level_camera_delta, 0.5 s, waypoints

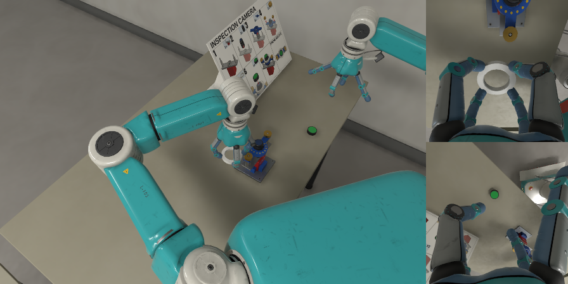R 379 679 750, 0 100 0, -64 0 -77, 50, tips 0 -32 123, 93 0 111, 0 32 123, -95 0 110. L 52 727 538, 0 100 0, 99 0 15, 52, tips 0 32 123, 32 0 123, 0 -34 123, -33 0 123. Camera 897, 0 78 62, 100 0 0

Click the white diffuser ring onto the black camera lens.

R500499500500500500501t500500500i503500497m500500500r498500499 L576501570500500500485t500488496i484500495m498517496r517500495
